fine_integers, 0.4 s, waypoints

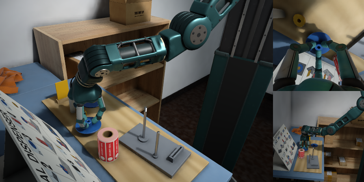R 474 -336 908, 0 0 -100, 10 99 0, 18, tips 0 -17 151, 15 9 151, -15 9 151. Camera 827 84 1344, -72 -48 -51, -57 82 4
47359,-33638,90849,1636,31342,-56,1788,0,-1684,15136,1537,887,15146,-1484,857,15137

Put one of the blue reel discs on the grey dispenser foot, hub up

45952,-29787,98616,1232,31427,-1,266,0,-434,14536,-163,-113,14245,66,-93,14237
